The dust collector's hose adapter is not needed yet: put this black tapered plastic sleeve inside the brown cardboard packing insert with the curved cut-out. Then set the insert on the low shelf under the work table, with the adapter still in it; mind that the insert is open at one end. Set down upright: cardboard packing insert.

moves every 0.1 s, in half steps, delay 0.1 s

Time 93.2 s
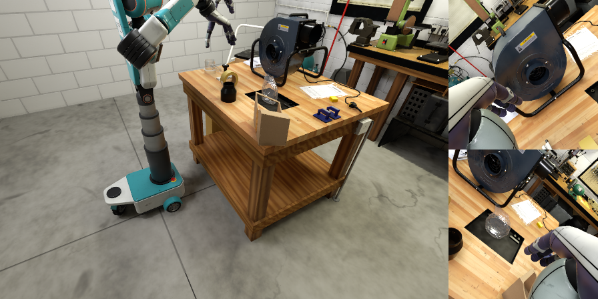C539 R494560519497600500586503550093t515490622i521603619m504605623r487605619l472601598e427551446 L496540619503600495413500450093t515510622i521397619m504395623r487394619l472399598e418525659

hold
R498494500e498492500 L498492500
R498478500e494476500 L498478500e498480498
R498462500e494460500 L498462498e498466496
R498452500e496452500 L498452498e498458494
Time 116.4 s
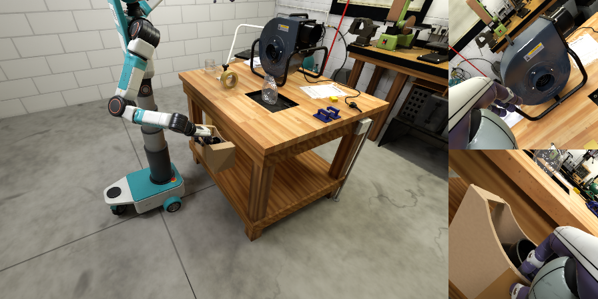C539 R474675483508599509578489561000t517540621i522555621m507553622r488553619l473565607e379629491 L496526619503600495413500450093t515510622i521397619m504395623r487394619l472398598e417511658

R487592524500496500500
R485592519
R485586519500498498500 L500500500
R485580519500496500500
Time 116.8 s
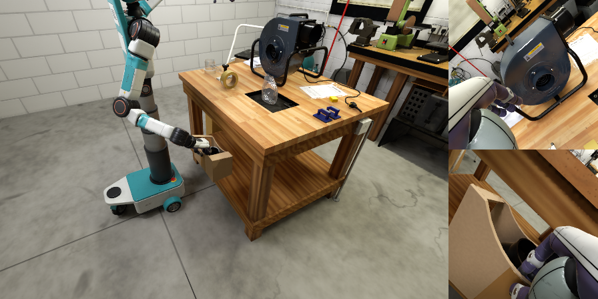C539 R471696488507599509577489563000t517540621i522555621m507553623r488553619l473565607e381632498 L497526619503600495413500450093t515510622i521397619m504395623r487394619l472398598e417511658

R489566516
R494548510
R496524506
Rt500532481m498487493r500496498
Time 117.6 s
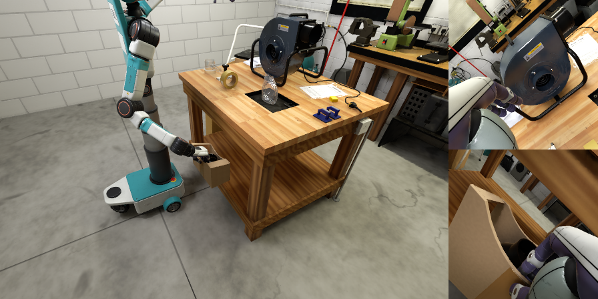C539 R469707490507599509576489564000t516540621i522555621m507553622r488552619l473565607e383634500 L497526619503600495413500450093t515510622i521397619m504395623r487394619l472398598e418511658

R500500500 L500502500
R498508500e496508496 L500510500e502512500
R496520498e492516488 L500522500e502524500
R498530496e493524484 L500532498e504534502
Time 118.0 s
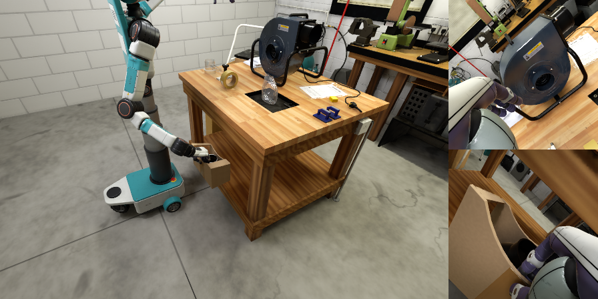C539 R469710490506599509576489564000t516540621i522555621m507553622r488552619l473565607e383636499 L497529619503600495413500450093t515510622i521397619m504395623r487394619l472398598e418514659

R500538498e497530486 L500540498e504540504
R498548500e500534490 L500550500e504546508
R498546500e500534492 L500550502e504546508
R498540500e500534492 L498542502e504542506
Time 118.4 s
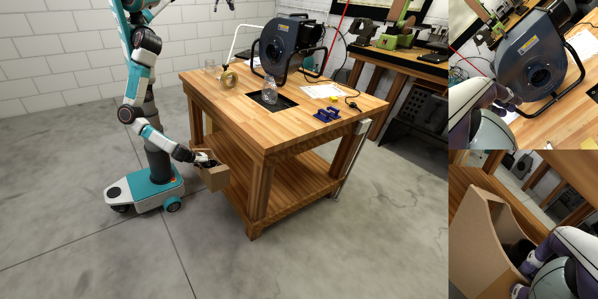C539 R468721490506599509576489564000t516540621i522555621m507553622r488552619l473565607e383643496 L497541619503600495413500450093t515510622i521397619m504395623r487394619l472398598e419524660

R500538500e500534494 L498538500e504540504
R500538500e500534496 L500538500e504540504
R500536500e500534496 L500538502e504538502
R500538500i498476488m498487492e500534496 L500538502e504540504
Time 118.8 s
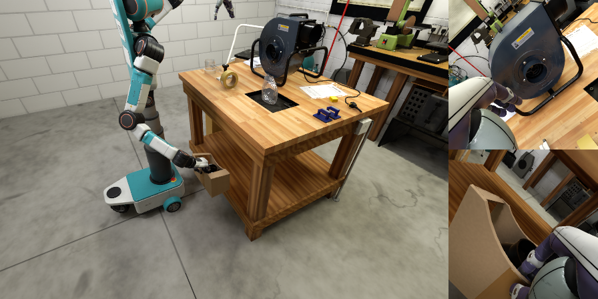C539 R468730490507599509576489564000t516540621i522555621m507553622r488552619l473565607e383651495 L497549619503600495413500450093t515510622i521397619m504395623r487394619l472398598e420533661

R500536500e500534496 L498538500e506540504
R498538500i498476488m498486491e500534496 L498538500e506540504
R500538500m497485491e500534496 L500540500e506540504
R500538500e500536498 L500540500e506542504
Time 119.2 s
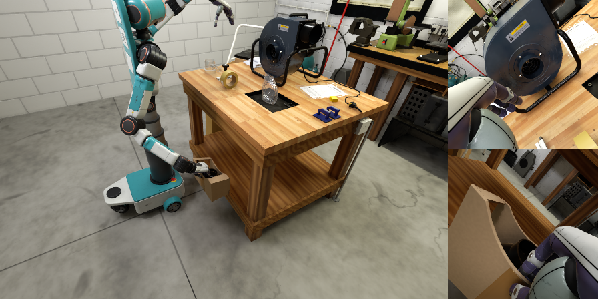C539 R468738490507599509576489564000t516540621i521554621m505553622r488552618l473565607e383658494 L497557619503600495413500450093t515510622i521397619m504395623r487394619l472398598e421542662

R500536500i498476488m500489494r501497499e500536498 L500538500e508542504
R500538500m501491495e500534498 L498538500e508542504
R500538500e502534498 L498538500e506540506
R500538500e502534498 L498540500e506540506
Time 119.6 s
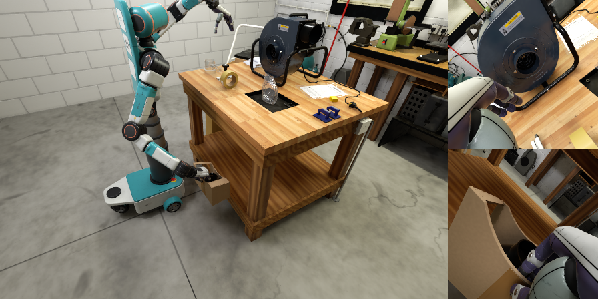C539 R468748490507599509576489564000t515540621i522554621m503553622r488553619l473565607e384666493 L497567619503600495413500450093t515510622i521397619m504395623r487394619l472398598e422551663

R500536500e500534498 L498538500e508540504
R500534500e498534498 L498532498e508538502
R500526502e496530496 L498524498e506534500
R500516500e496518496 L496514498e504522500
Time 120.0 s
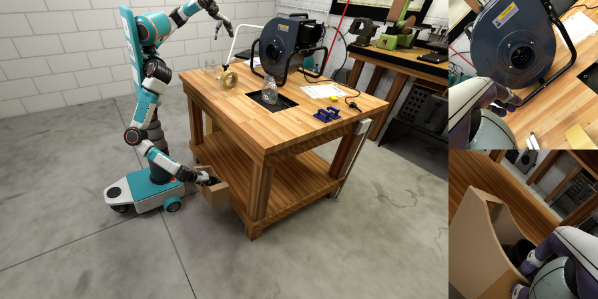C539 R469754490507599509576489564000t515540621i522554621m503553622r488553619l473565607e383673492 L497574619503600495413500450093t515510622i521397619m504395623r487394619l472398598e424559664

R500504500500500498500
hold
Rt501531482
hold
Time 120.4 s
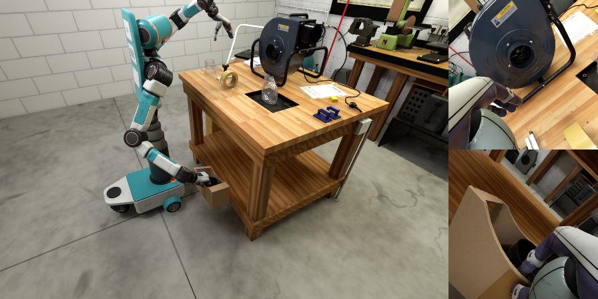C539 R469755490507599509576489564000t515540621i522554621m503553622r488553619l473565607e383674492 L496574619503600495413500450093t515510622i521397619m504395623r487394619l472398598e424560664

hold
R515502519e508498490
R533508539e517498481
R546512554e527498475
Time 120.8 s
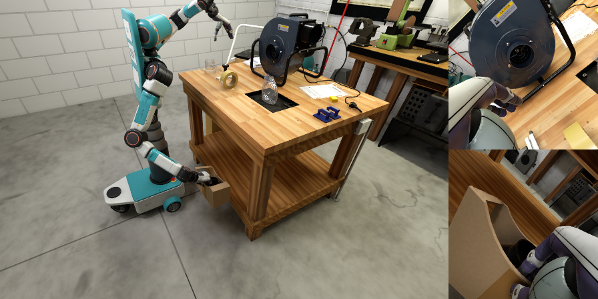C539 R474756496507599509576489564000t515540621i522554621m503553622r488553619l473565607e385674490 L497574619503600495413500450093t515510622i521397619m504395623r487394619l472398598e424560664

R550516564e534510491
R554516568500502500500
R556516570
R558516570500502498500
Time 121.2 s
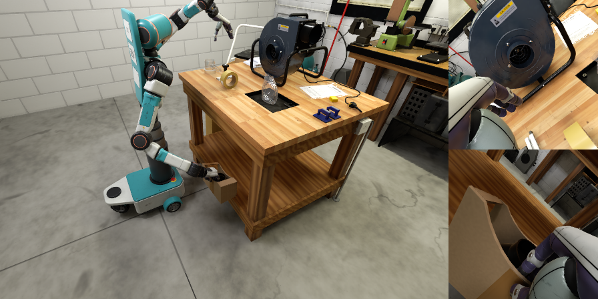C539 R484760509507599508577490563000t515540621i522554621m503553622r488553619l473565607e394678491 L496574619503600495413500450093t515510622i521397619m504395623r487394619l472398598e424560664

R560518570500502498500
R560520570500504498500
R560520568
R560518570500502500500e557522534
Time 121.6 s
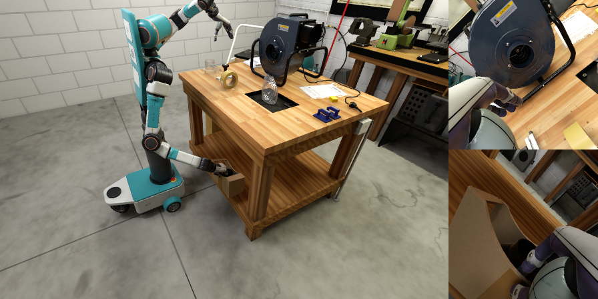C539 R498765524507599508578489562000t515540621i522554621m503553622r488553619l473565607e405684499 L496574619503600495413500450093t515510622i521397619m504395623r487394619l472398598e424560664

R560518570500504500500e559518528
R560520568500504498500
R560520568500504498500
R560520570e564512544
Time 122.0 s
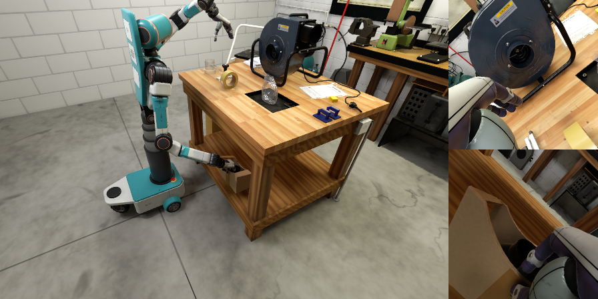C539 R511770540507599508580489560000t515540621i522554621m503553622r488553619l473565607e418688507 L497574619503600495413500450093t515510622i521397619m504395623r487394619l472398598e424560664

R558520568500504498500e567506538
R554518560500504498500
R546514554500504500500
R536510543
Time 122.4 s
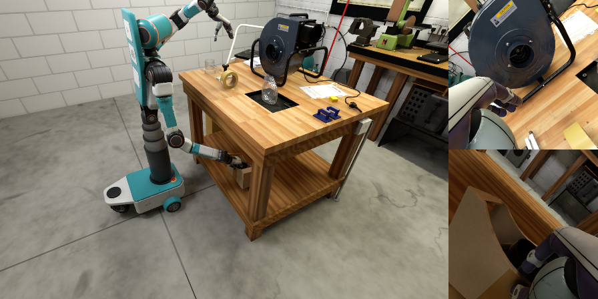C539 R523774553507599508581489557000t515540621i522554621m503553622r488553619l473565607e432689517 L497574619503600495413500450093t515510622i521397619m504395623r487394619l472398598e424560664

R525506531
R511502516
hold
R500498500t500531483i497475488m502489495
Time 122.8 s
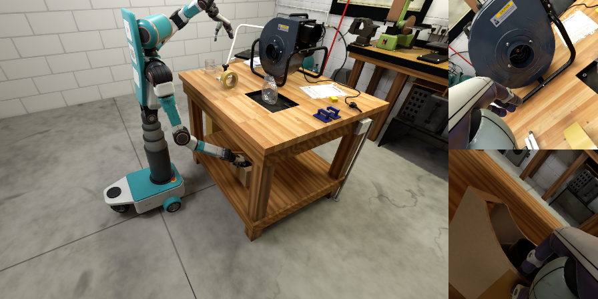C539 R526775558507599508581490557000t515540621i522554621m503553622r488553619l473565607e437689521 L497574619503600495413500450093t515510622i521397619m504395623r487394619l472398598e424560664

hold
R500500498
R500516498t501532482m501489494
R500534500
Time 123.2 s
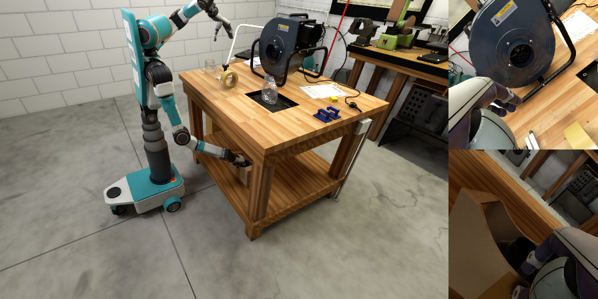C539 R527777558507599508581490557000t514539622i522552620m504553623r488553619l473565607e439689521 L496574619503600495413500450093t515510622i521397619m504395623r487394619l472398598e424560664

R500540500
R500536498
R500524498
R500516500t502533481i498478488
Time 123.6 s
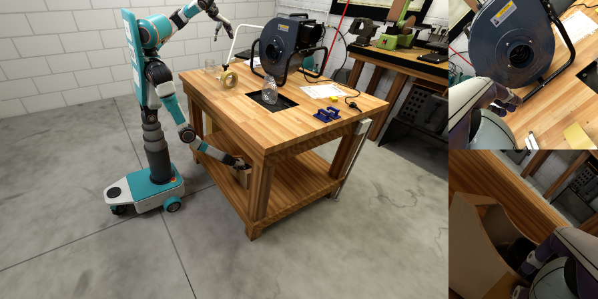C539 R527785558508599507581489557000t514539622i522553620m505553622r488553619l473565607e446687525 L497574619503600495413500450093t515510622i521397619m504395623r487394619l472398598e424560664

R498514500
R496514500
R494514500500500502500t507537477i499481492m500491495r500496498
hold
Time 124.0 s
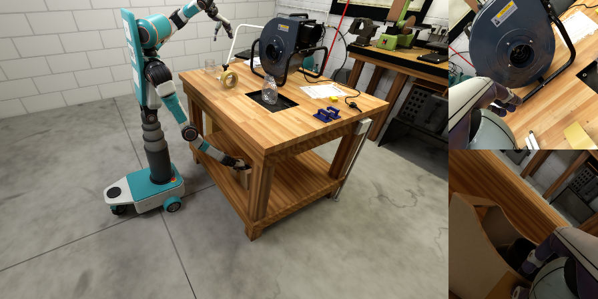C539 R527786558508599508581489557000t514539621i520552620m505552622r488553619l473565607e449686527 L496574619503600495413500450093t515510622i521397619m504395623r487394619l472398598e424560664

hold
hold
R494512500500500502500t503520491i500490496m500495498r500498499
Rt500499500i501500500m500500501r501500500
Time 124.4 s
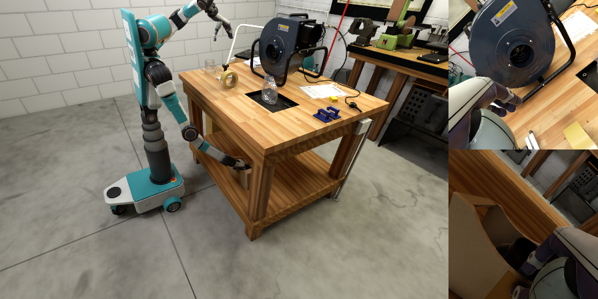C539 R527786558508599507581489557000t515539621i520553620m505553622r488553619l473565607e449686527 L496574619503600495413500450093t515510622i521397619m504395623r487394619l472398598e424560664

Ri500501500m500501500r500501500l500501500
Rt500499500r500501500
R496502500i499500500m500501499r500501500l500502500
Rt500499500r500501500l500502500
